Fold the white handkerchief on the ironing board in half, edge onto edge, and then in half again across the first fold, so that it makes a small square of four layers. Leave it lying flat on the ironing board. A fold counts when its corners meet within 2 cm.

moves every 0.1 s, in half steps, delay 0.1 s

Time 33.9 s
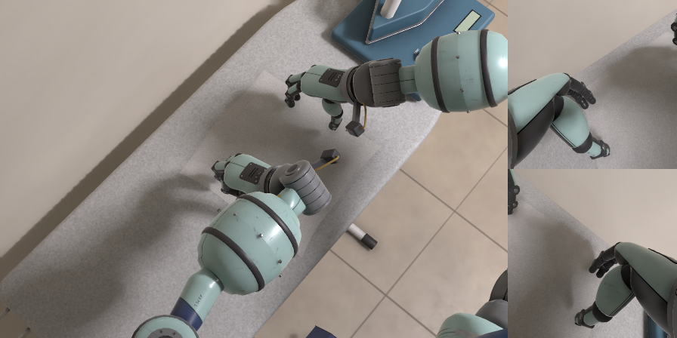C567 R540835424500600500419500558070t515504625i524589626m506589625r490540566e639754397 L512836384500600500581500442070t515495625i524411626m506411626r490460566e485782301

hold
hold
hold
R504504499 L507504499
R503518500 L516514499499500501500
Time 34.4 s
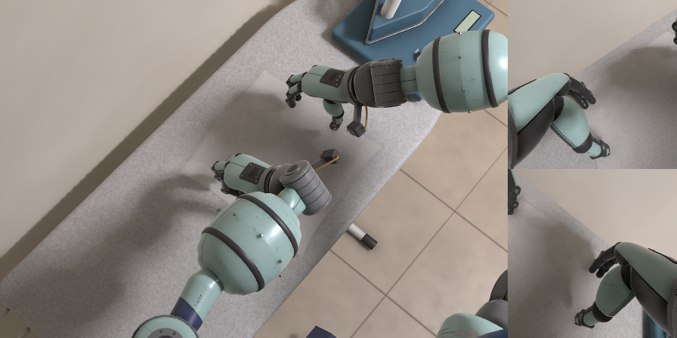C567 R541836424500600500419500558070t515504625i524589626m506589625r490540566e639754397 L513837384500600500581500442070t515495625i524411626m506411626r490460566e485782301

R501526501 L517524498
R503528500500498500500 L510528499
R503524497 L503524497
R503514497 L502512496
L503506497
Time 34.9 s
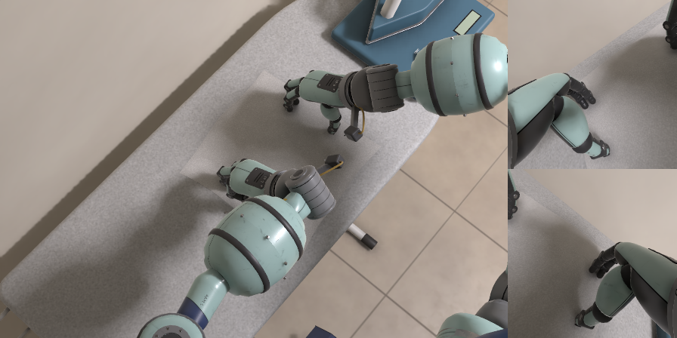C567 R540841424500600501418499557070t515504625i524589626m505588625r490540566e637756398 L514842384499600500581500442070t515495625i524411626m506410626r490460566e487786302

R506508497 L501506499t500501500
R506506497t501501500m501501501 Lt500496500i500502500m500503500r500500499
R506504497m502502501 L501506499t500492500i500504500m500505499r500500497
Lt500491500i500504500
Lt500492500r500500497
